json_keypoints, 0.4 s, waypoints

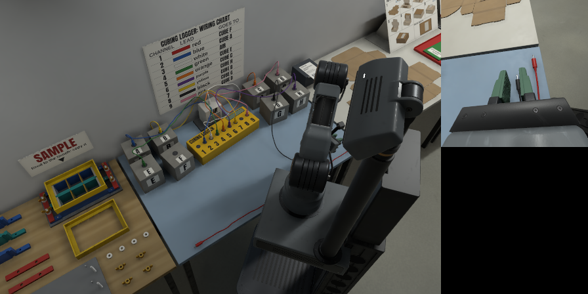R -24 -382 69, -50 -71 -50, -82 57 1, 20. Base. Camera 79 667 1242, 24 -57 -78, -94 -34 -4
{"arm": {"points": [35.9, -297.0, 128.6, -7.2, -393.8, 68.7, -40.0, -371.1, 69.0]}, "base": [0.0, 0.0, 0.000]}

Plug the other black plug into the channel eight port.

{"arm": {"points": [34.6, -294.8, 84.1, -6.2, -392.2, 23.7, -39.5, -370.1, 23.8]}, "base": [0.2, 0.0, 0.000]}
